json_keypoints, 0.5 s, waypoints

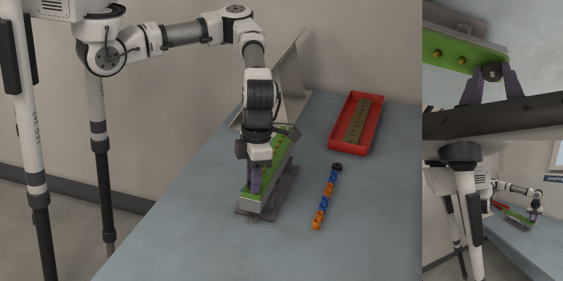R 672 -91 115, 1 0 -100, 50 -86 0, 28. Base. Camera 921 -1127 797, -29 83 -47, 94 34 3
{"arm": {"points": [670.7, -90.9, 235.2, 659.4, -70.1, 115.1, 683.7, -112.0, 115.3]}, "base": [0.0, 0.0, 0.000]}

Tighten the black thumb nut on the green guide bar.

{"arm": {"points": [671.3, -90.7, 235.2, 670.8, -80.2, 115.3, 674.0, -99.9, 115.2]}, "base": [0.1, 0.2, 0.000]}
